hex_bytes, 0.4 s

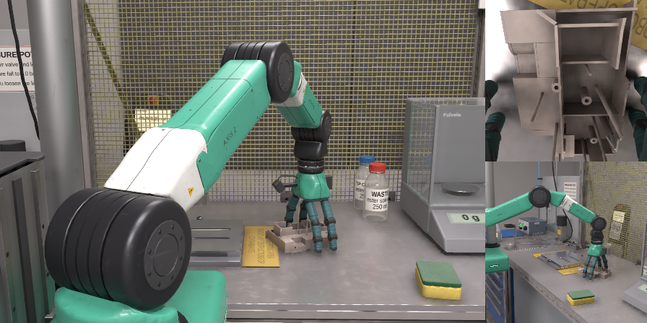R 150 396 1053, 0 100 0, -35 0 94, 126, tips 18 -74 146, 18 74 147, -18 74 147, -18 -74 147. Camera 415, 0 21 98, 100 1 0

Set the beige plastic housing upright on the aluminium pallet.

7FD8008098008008002978008B380380075A8038007568028008A6804
